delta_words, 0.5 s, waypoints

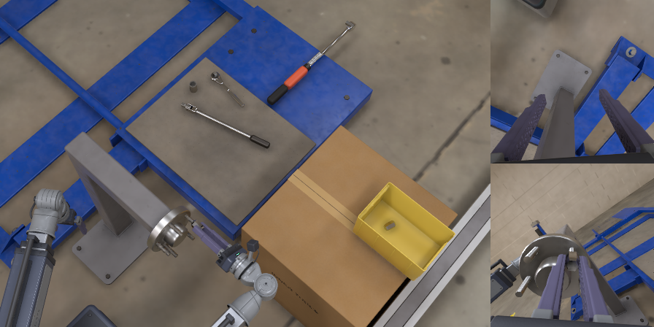R -105 1690 593, -74 0 68, 52 64 56, 19. L -522 1928 673, 0 100 0, -99 0 11, 80. Camera 2318, 1 91 42, 100 -1 0

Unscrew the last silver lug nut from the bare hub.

R right 1 tipaway 41 tipright 37 close 9 L right 0
